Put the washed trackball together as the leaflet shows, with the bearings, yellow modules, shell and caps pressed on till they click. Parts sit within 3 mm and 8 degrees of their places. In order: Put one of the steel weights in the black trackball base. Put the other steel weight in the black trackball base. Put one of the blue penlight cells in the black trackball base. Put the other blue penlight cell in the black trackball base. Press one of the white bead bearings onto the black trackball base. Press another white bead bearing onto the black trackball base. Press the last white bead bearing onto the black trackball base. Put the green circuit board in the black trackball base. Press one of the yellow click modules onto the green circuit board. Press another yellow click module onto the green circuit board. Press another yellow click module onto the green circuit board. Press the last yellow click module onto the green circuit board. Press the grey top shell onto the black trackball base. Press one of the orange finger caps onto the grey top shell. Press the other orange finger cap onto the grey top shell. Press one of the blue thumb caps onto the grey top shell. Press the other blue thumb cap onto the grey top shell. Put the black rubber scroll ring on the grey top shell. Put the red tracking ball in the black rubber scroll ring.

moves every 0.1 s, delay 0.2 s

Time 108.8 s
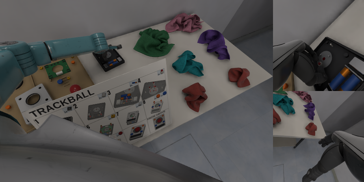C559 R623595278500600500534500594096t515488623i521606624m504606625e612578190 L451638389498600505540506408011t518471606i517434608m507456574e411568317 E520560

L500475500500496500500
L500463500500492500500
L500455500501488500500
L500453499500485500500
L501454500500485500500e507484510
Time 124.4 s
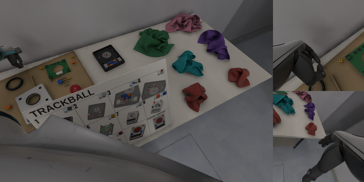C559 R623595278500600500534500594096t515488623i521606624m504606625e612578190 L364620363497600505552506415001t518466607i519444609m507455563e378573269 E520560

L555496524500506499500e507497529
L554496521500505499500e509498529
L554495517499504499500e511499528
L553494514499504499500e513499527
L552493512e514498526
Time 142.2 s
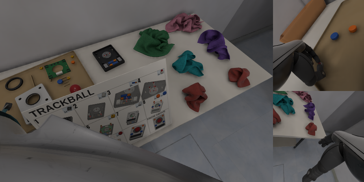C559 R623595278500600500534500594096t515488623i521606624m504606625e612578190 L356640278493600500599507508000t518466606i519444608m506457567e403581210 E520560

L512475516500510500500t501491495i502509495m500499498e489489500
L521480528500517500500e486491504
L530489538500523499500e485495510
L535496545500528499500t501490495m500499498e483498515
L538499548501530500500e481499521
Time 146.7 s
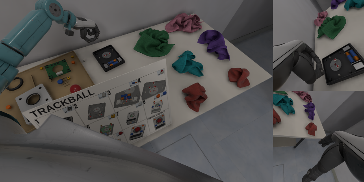C559 R623595278500600500534500594096t515488623i521606624m504606625e612578190 L444610390505600504431506428000t517460606i519450607m506455563e398570306 E520560

hold
L499500499500499499500
L497500498500498499500
L491500493500494500500t501493496i501505496
L483500487500488501500t501500500i500497499m500501505
L472501479500481500500t500508500i498489500m500501509
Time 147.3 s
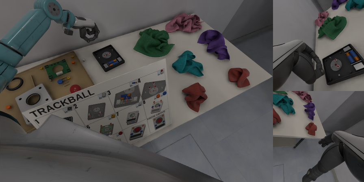C559 R623595278500600500534500594096t515488623i521606624m504606625e612578190 L443609389506600504433507427000t517460606i519450607m506455563e395570304 E520560

L463501472500475500500t500511501i498486501m500500507
L463500470500474500500t500510502m500500503
L470499474500478500500t500506500m500500502e470467473
L474500478499481500500m500500502e477465480
L477501480499482500500t500501499m500500503e484476482
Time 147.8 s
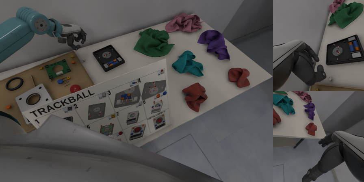C559 R623595278500600500534500594096t515488623i521606624m504606625e612578190 L427609377503600506465507406009t518470607i517436608m506456571e378559288 E520560

L477501477499481500500e491506473
L472501473499478500500e496528464
L466502469499476500500
L463502464499472501500
L460502458499469501500
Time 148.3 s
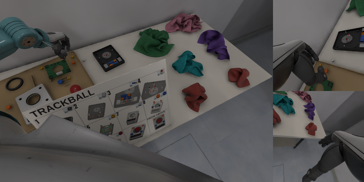C559 R623595278500600500534500594096t515488623i521606624m504606625e612578190 L413609364502600507501507400011t518471606i517435608m507456574e373562273 E520560

L460502453499467501500
L461502451499467501500
L462502450499467500500e511515459
L463503448498467500500e512512461
L465504446498467500500e515511463
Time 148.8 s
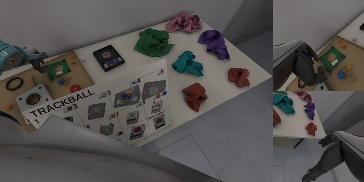C559 R623595278500600500534500594096t515488623i521606624m504606625e612578190 L392609341497600507555507417011t518471606i517435608m507456574e377574249 E520560

L467506444498467500500e517510463
R500500500 L468512442498467500500e520510462
L468520441498467500500e524510463
L469530440498467500500e528510464
L471537439498467500500e530510467
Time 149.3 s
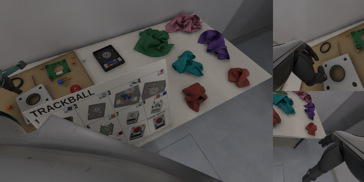C559 R623595278500600500534500594096t515488623i521606624m504606625e612578190 L373612312494600504593507463011t518471606i517435608m507456574e387579228 E520560

L475540443499470500500e530510473
L478539451499474500500e527510481
L484535464499481500500e520509490
L490529476499488500500e513507496
L496519488499494500500
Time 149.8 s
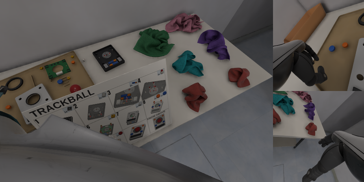C559 R623595278500600500534500594096t515488623i521606624m504606625e612578190 L358630283494600499598506516011t518471606i517435608m507456574e401584215 E520560

L499509496
L501504499500499500500
hold
hold
hold
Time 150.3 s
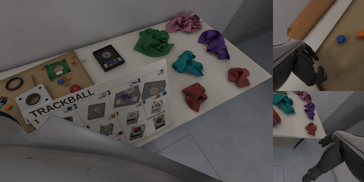C559 R623595278500600500534500594096t515488623i521606624m504606625e612578190 L357637278494600498597507525011t518471606i517435608m507456574e403585214 E520560

L500494500
L500487500
L500478501
L500472501
L499466500e489489499
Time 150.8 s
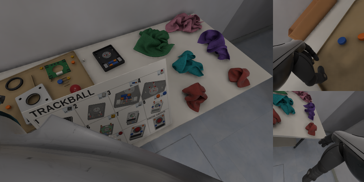C559 R623595278500600500534500594096t515488623i521606624m504606625e612578190 L357632278493600498597507525011t518471606i517435608m507456574e403584214 E520560

L500462500
L500464500
L500469500
L500476501
L500484500
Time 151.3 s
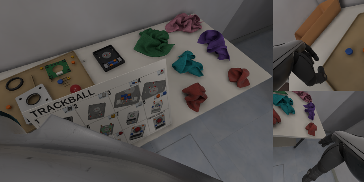C559 R623595278500600500534500594096t515488623i521606624m504606625e612578190 L357614278493600499597507525011t518471606i517435608m507456574e398580214 E520560

L500492500
hold
hold
L499500500
hold
L500502500499503499500
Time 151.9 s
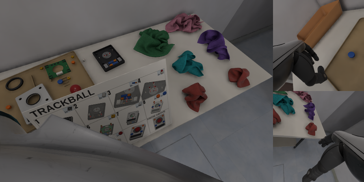C559 R623595278500600500534500594096t515488623i521606624m504606625e612578190 L357609278493600498597507525011t518471606i517435608m507456574e396580215 E520560

L500506500497506499500
L500515501494512499500e497490493
L500523502491518499500
L500526501490520499500
L500525501492517499500e503498496
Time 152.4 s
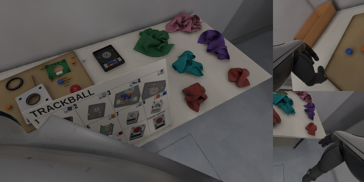C559 R623595278500600500534500594096t515488623i521606624m504606625e612578190 L357615279494599490600507507011t518471606i517435608m507456574e395576212 E520560

L500518500495510499500e506505499
L501510500498504500500e508509501
L501504500
hold
hold
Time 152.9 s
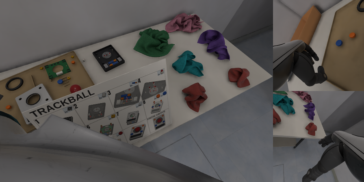C559 R623595278500600500534500594096t515488623i521606624m504606625e612578190 L357623278493598483599506490011t518471606i517435608m507456574e397577212 E520560

L501500503
L503500508
L509500522499500500500
L515500536498500500500
L521500552497500500500e479517555
L525500560496500500500e479516567
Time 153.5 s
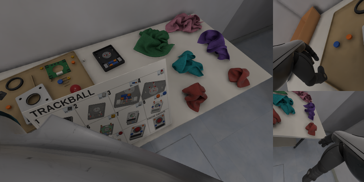C559 R623595278500600500534500594096t515488623i521606624m504606625e612578190 L359623285493598482599506490011t518471606i517435608m507456574e394582220 E520560

L521498550
L515498537498500500500e481494543
L513499528e467469538
L512500526499500500500e467462539
L513501528498500500500e478469542
